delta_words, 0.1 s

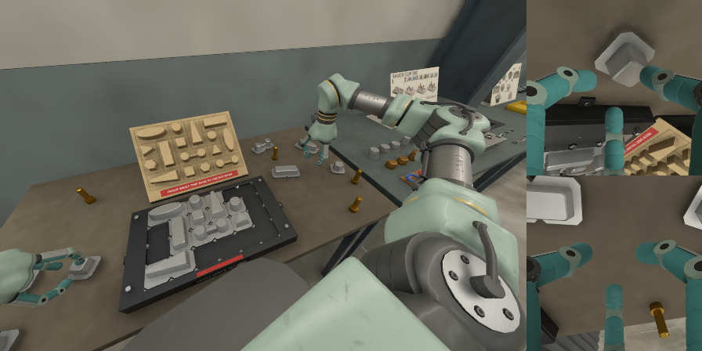R 204 412 537, 0 100 -1, 93 -1 -37, 45, tips 0 -30 146, 27 15 146, -26 15 147. L -474 459 150, 8 92 39, -97 -3 26, 42, tips 0 34 146, 23 -13 145, -23 -13 145. Base. Camera 492, 0 69 73, 100 0 0

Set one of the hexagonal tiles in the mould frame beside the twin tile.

R right 1 near 1 tipaway 0t500500500i500500500m500500500 L left 6 away 12 tipnear 10 cw 5 tipleft 3 open 1t500498501i505497502m495497502 B500500500
